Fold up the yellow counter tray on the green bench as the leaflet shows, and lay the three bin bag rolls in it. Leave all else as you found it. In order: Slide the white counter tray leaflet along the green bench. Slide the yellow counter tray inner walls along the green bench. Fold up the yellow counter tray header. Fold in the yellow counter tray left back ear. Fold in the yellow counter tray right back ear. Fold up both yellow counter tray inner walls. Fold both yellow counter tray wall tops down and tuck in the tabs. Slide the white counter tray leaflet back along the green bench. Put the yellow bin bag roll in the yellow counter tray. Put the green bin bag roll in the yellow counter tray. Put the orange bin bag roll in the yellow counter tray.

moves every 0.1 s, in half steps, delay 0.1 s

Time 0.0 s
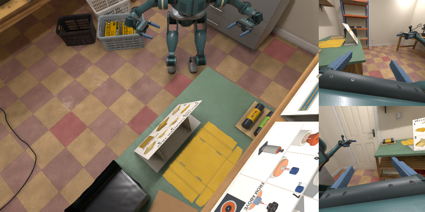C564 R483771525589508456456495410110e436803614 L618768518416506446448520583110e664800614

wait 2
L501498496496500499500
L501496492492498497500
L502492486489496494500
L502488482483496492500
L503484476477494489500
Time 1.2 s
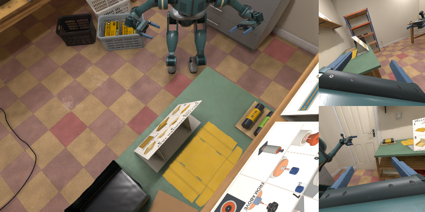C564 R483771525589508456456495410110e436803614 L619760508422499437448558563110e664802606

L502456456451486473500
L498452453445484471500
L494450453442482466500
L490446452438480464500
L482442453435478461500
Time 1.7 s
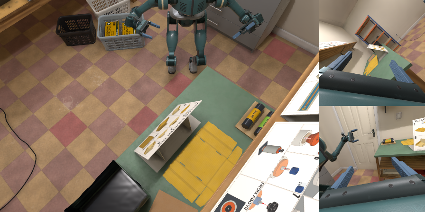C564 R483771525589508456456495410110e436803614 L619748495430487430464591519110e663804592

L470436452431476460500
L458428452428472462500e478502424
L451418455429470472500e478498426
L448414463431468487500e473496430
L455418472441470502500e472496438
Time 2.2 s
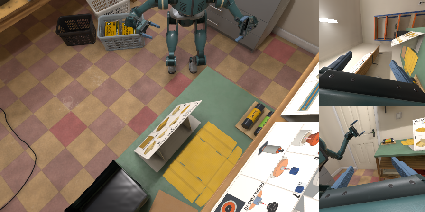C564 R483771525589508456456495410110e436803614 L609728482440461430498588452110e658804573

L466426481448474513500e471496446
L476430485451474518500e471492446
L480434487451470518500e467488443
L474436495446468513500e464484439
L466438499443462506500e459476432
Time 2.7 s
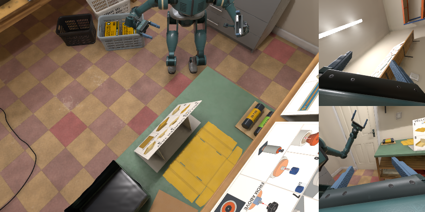C564 R483771525589508456456495410110e436803614 L601708478464424445508556417110e650802557

L444436511436458497500e455464425
L424440526430454493500e453452425
L401448545423452488500e451442427
L379460563416454481500e449432429
L365478571414458476500e452424435
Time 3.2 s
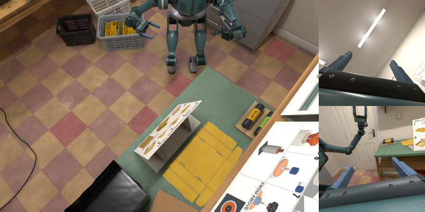C564 R483771525589508456456495410110e436803614 L580693485473404492546494412110e638791537

L361500574413460474500e453420443
L360520570409462472500e454414452
L367540561411468470500e457410460
L379556548413472470500e460408468
L395568532413476468500e461408477
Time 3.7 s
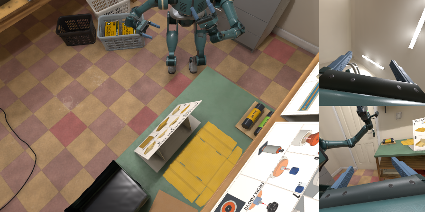C564 R483771525589508456456495410110e436803614 L544698503445433550559426467110e625769523

L411574518416480467500e464410485
L431578505420486467500e461416491
L451578491424490466500e464420497
L468572480430492464500e469428504
L485564474436496465500e471430508
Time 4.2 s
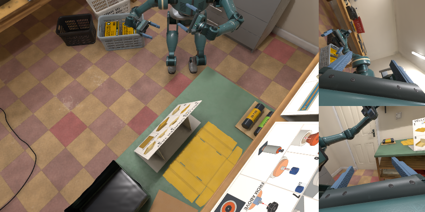C564 R483771525589508456456495410110e436803614 L524718505426501567534414538110e615746519

L500554470444498466500
L513542465452498467500
L519532464458498470500
L523522467463500473500
L524516473469500476500
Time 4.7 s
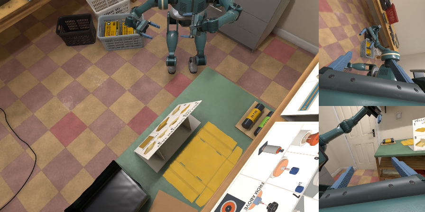C564 R483771525589508456456495410110e436803614 L526730496432551553510435575110e608730521

L523510477475500478500
L521504481480500483500
L514502486487498488500
L509502491493498493500
L504500497497500496500
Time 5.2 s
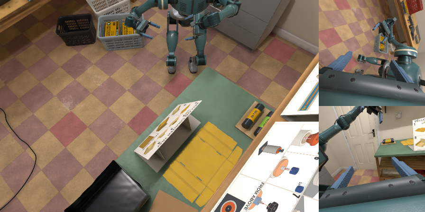C564 R483771525589508456456495410110e436803614 L532732490442570541500449586110e604723524

hold
hold
hold
R489480476507514505500
R480460453515528512500
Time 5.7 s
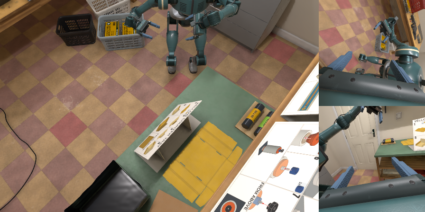C564 R482771524589508455455496411110e436803614 L532732490443571541500450587110e604722524

R477454448514532514500
R478458455513530510500
R482468465511522508500
R489480476507514505500
R494490487504508503500
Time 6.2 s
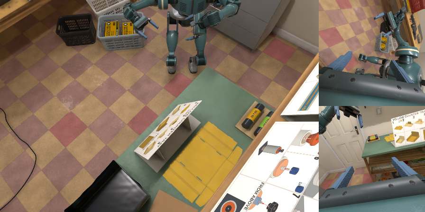C564 R477761513574523437435500424110e424789609 L532732490443571541500450587110e604722524

hold
hold
hold
R500496500 L500496500
R500482500e500482502 L500482500e502480500
R500468500e502466502 L500468500e504464501
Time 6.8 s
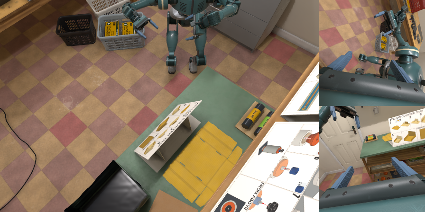C564 R477760512573524436434500425110e423787608 L532732490443571541500450587110e604722524

R500464502e501462504 L500464500e504460501
R500474500e500472502 L500474500e502472500
R500486500 L500486500e500486500
hold
hold
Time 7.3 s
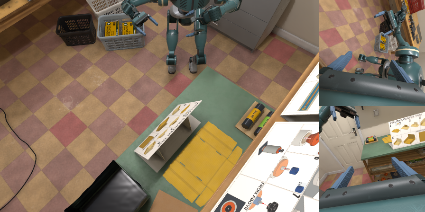C564 R477753512573524436434500425110e423780608 L532725490443571541500450587110e604714524

hold
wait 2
B501498501
B502496502
B504494504
B505493505
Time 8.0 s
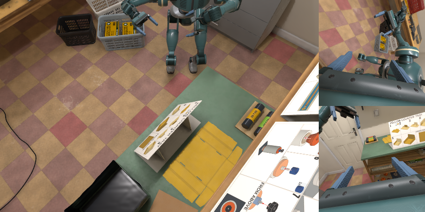C564 R476752511573524436434500425110e422780608 L531724490443571541499450587110e603714524

B506491506
B507488507
B509486509
B510485510
B511483511
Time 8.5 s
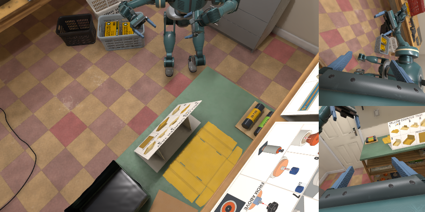C564 R473752506574524438436500423110e417780601 L529724486442571539497450587110e600714522

B511482512
B513480513
B514478514
B515476515
B516474517
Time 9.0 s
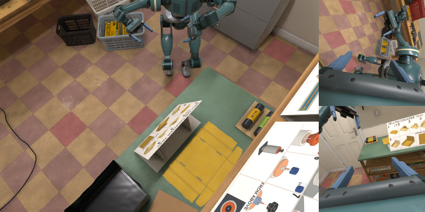C564 R468752496577524441439500420110e407780588 L525724478440571536493450586110e594714517

B517474517
B518472518
B519470519
B520469520
B521468521
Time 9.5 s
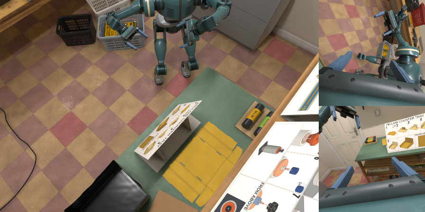C564 R461752481581524446445500417110e394780569 L519724468437571532488450586110e585714511

B522467522
B523466523
B523465523
B524463523
B524463524
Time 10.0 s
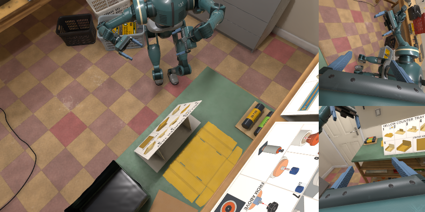C564 R454752462585524453452500412110e380780544 L513724453435571527480450584110e575714502

B524462525
B525462525
R500500500 B526461525
B526461525
B526460526
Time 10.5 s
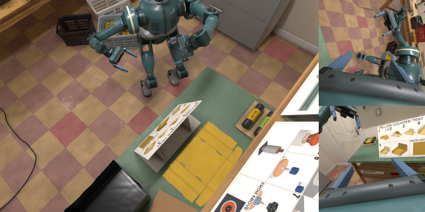C564 R448752440589524461460500408110e367780515 L507724437433571521473450582110e565714491

B526459527
B526460527
B527460526
B527459526
B527459527
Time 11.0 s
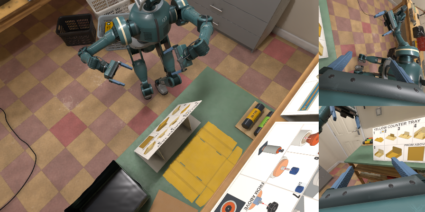C564 R444752416592524470469500405110e356780483 L503724419431571514465450579110e555714479

B526460526
B526460526
B526460526
B526460526
B526460526
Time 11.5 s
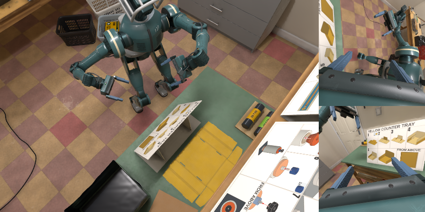C564 R442753392595524480479500402110e348780449 L500724400430571507457450575110e547714465

B525462525
B525462525
B524463524
B524463524
B523465523
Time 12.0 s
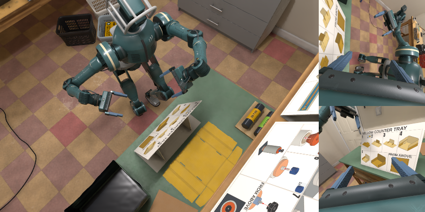C564 R443753368596524489488500401110e343780417 L500724382430571501450450571110e540714451

B522466522
B521467521
B521468521
B520470520
B519470519
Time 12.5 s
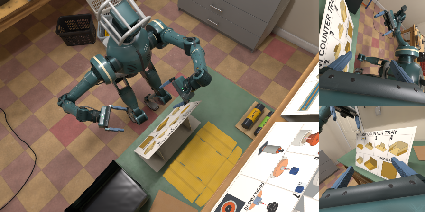C564 R445753348597524497497500400110e342780388 L501724367430571495445450567110e535714439

B518471518
B517473517
B516475516
B515477516
B514478515
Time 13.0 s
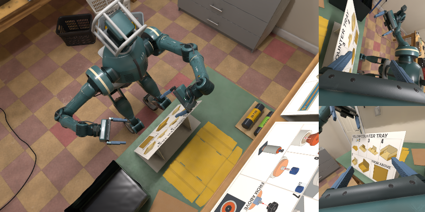C564 R448752332597524503503500400110e342780365 L502724354430571490440450563110e532714428

B513480513
B512482511
B511483511
B510485510
B508487509
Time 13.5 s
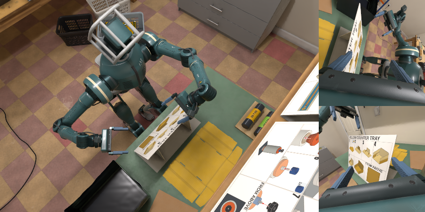C564 R451753320597524508508500400110e344780348 L504724345431571487437450560110e530714421

B507489507
B506490506
B505492505
B503495503
B502497502
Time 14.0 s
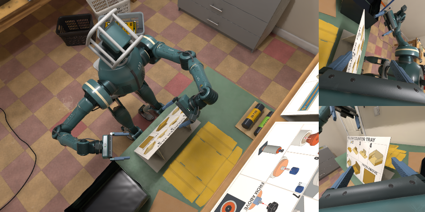C564 R453753314596524510511500401110e345780339 L505724340431571485436450558110e529714417

hold
hold
hold
L514522485500500500460
L528544471500500500460
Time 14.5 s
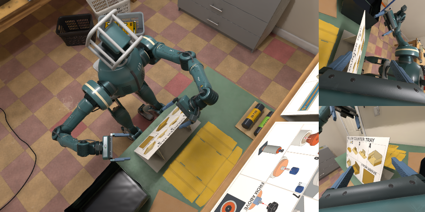C564 R453752313596524511511500401110e345780338 L506724340431571485436450558110e529714416

L527554469500500500460
L517554476497500499460
L505558487499500498463
L495560496500500500500
L484558501
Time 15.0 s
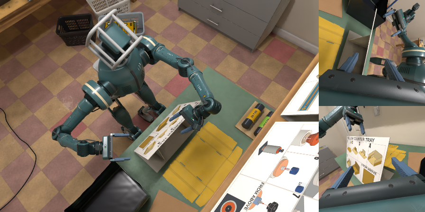C564 R453752313596524511511500401110e345780338 L511738334431571484436450558072e527721411

L477552501
L478540500
L483526500
L489516498
L493508497
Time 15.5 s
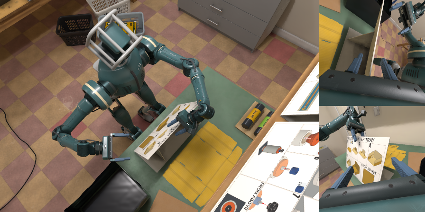C564 R453753313596524511511500401110e345780338 L506750334431571484436450558053e533728415

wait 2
L500500500
hold
L500500500500500500460
L500500500500500500460
L500500500500500500460
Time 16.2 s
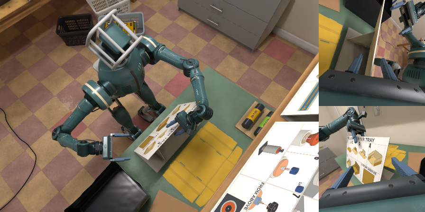C564 R453752313596524511511500401110e345780338 L505751333431571484436450558047e534728415

L500500500500500500460
L500500500500500500467
hold
hold
hold
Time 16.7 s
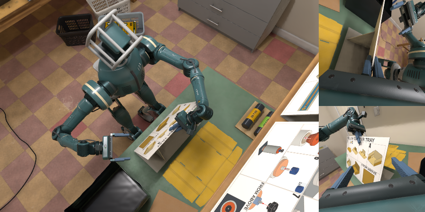C564 R453752313596524511511500401110e345780338 L505751333431571484436450558003e534728415

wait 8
L500496500
L500490500
L500480500
L498470501
L498466501
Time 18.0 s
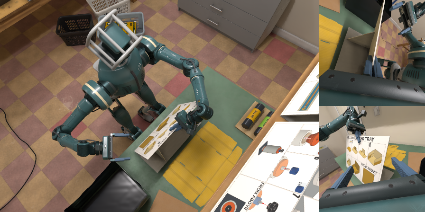C564 R453753313596524511511500401110e345780338 L505749333431571484435451558003e533727415

L500476500
hold
hold
hold
L522492521501496502500
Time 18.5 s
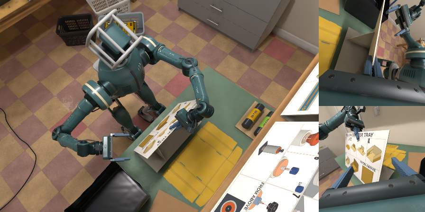C564 R453753313596524511511500401110e345780338 L505745333431571484436451558003e532725414

L547486543501490502500
L561484557501486502500
L561486560501484502500e547490579
L562490562500480500500e546494585
L568492567502478499500e541500588
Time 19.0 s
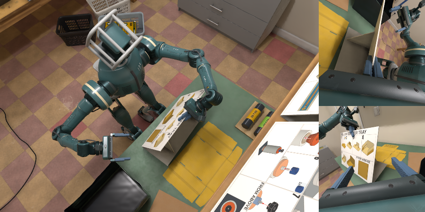C564 R453753313596524511511500401110e345780338 L518742345433570476430450550003e541724428

L574494573501476502500e536502594
L578494578501472502500
L582496584501466502500
L584496588501462502500
L587496591501460502500
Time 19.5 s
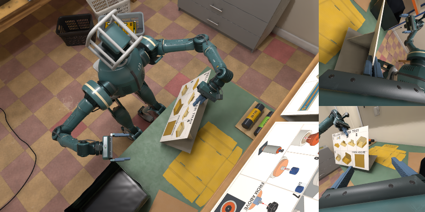C564 R453753313596524511511500401110e345780338 L538741366442571459418450529003e551725455

L591496593501458502500
L588496592501458502500
L588498592500458500500e485512595
L585498592500460500500e480508587
L582500591501460502500
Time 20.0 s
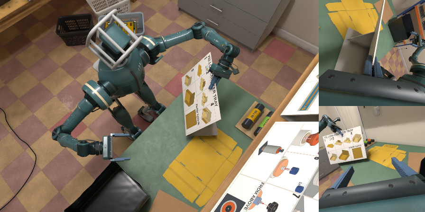C564 R453752313596524511511500401110e345780338 L562741391463571440413450495003e550729484

L580500588501460502500
L580500591501460502500
L579500594500458500500
L577502590500460500500
L574504587498460501500
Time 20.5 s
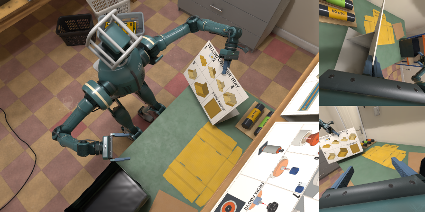C564 R453752313596524511511500401110e345780338 L584741416488571431422450463003e544733502

L570504581499464503500
L564506572501470502500
L559508561500474500500
L556516554498476501500
L550522548498480501500
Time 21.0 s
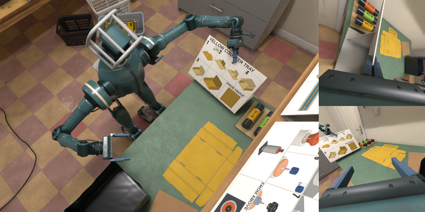C564 R453753313596524511511500401110e345780338 L602743435509571430436450441003e540736509

L539526536500486500500
L523522523500492500500
L510520510
L502518503
L499512498
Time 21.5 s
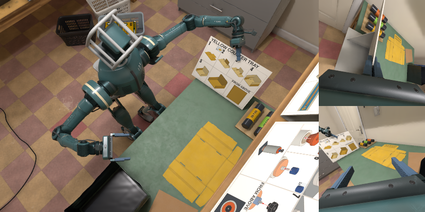C564 R453752313596524511511500401110e345780338 L609750442515571431442450436003e539738511

L499506498
hold
hold
L498500501
hold
L500502500500500500540
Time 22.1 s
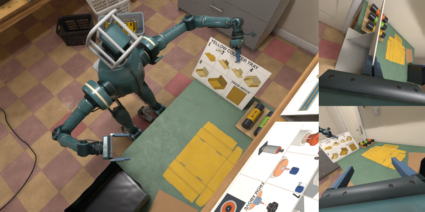C564 R453753313596524511511500401110e345780338 L609751442515571431442450436003e538739512

L500500500500500500540
L500500500501500502540
L500500500501500502540
L500500500500500500540
L500500500500500500540
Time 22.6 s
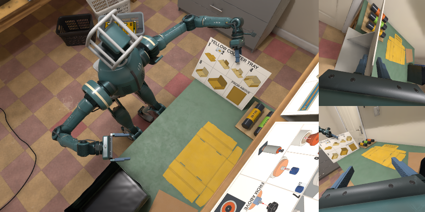C564 R453753313596524511511500401110e345780338 L609751442515571431442450436032e538739512

L500500500500500500540
L500500500500500500540
L500500500500500500540
L500500500500500500540
L500500500500500500533
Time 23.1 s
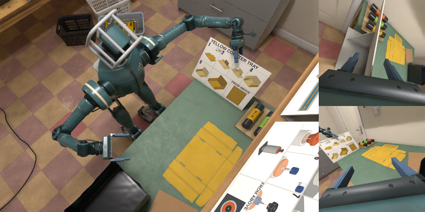C564 R453753313596524511511500401110e345780338 L609751442515571431442450436077e538739512

hold
hold
hold
hold
hold
L501496504
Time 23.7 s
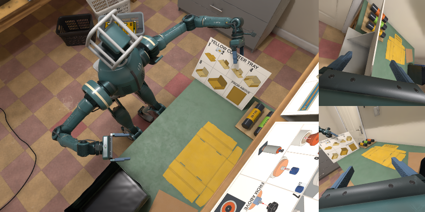C564 R453753313596524511511500401110e345780338 L609751442515571431442450436110e538739512

L505478518
L510452532e500482493
L506426530
L499412516
L479414488
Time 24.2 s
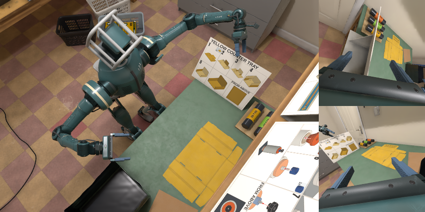C564 R453752313596524511511500401110e345780338 L610739448515570431442450436110e539736510

L463424457
L457458427501498494500
L463496407503498491500
L468526391504498485500
L473540380505496479500
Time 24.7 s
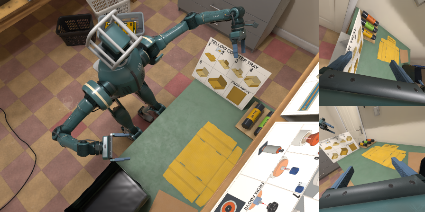C564 R453752313596524511511500401110e345780338 L602728431519571432440454434110e541731506

L477542397505496479500
L485536425504498485500
L493522461502500492500
L499508488
hold
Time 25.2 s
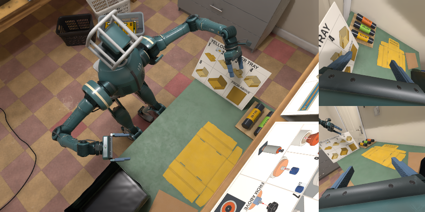C564 R453753313596524511511500401110e345780338 L597737411530570436436465431110e543732502

L500500500
B499500500
B490499500
B475498501
B462498502
B457498502
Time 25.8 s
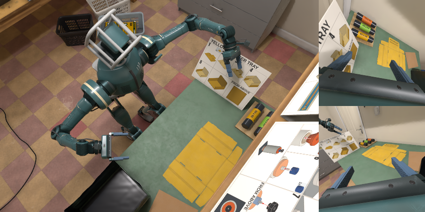C564 R450753316596525511511501401110e341780340 L594737414530570436437464431110e540732505

B463498501
B477498501
hold
hold
hold
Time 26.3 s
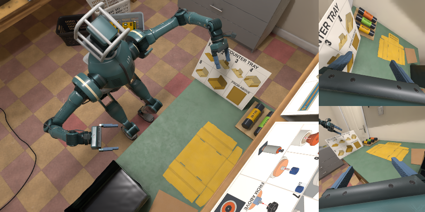C564 R437752326596524511512500401110e330780350 L581736425531570436437465431110e527732516

hold
hold
hold
hold
Re513518498
Re527534496
